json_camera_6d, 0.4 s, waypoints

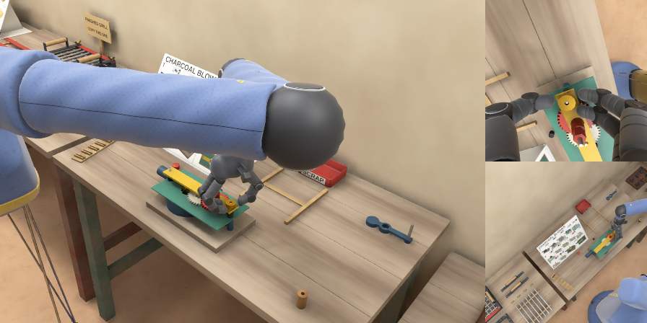R -30 116 1239, -4 83 56, -92 20 -35, 36, tips 0 -30 158, 15 28 160, -15 28 160. Base. Camera 889, 4 -83 -56
{"arm": {"position": [-0.030, 0.116, 1.239], "rotation": [0.399, 0.523, -0.753, -0.916, 0.195, -0.350], "gripper": 0.036, "thumb": [0.000, -0.030, 0.158], "index": [0.015, 0.028, 0.160], "middle": [-0.015, 0.028, 0.160]}, "base": [0.000, 0.000, 0.000]}

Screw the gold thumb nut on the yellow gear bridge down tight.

{"arm": {"position": [-0.031, 0.115, 1.239], "rotation": [0.920, 0.245, -0.305, -0.389, 0.503, -0.771], "gripper": 0.035, "thumb": [0.000, -0.030, 0.159], "index": [0.015, 0.028, 0.160], "middle": [-0.015, 0.028, 0.160]}, "base": [0.000, 0.000, 0.000]}
